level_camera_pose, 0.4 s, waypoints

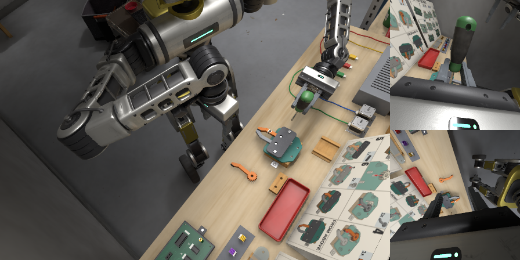R -30 577 346, 0 100 0, -69 0 72, 61. L 219 688 445, -62 14 -77, -78 -13 61, 26. Base. Camera 881, -13 86 49, 99 15 0
R493644337500600500431500572061 L555672361438514423422487561026 B500500500

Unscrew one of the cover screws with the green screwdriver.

R520642347500600500483500599061 L552672358437500422422500563001 B499500500
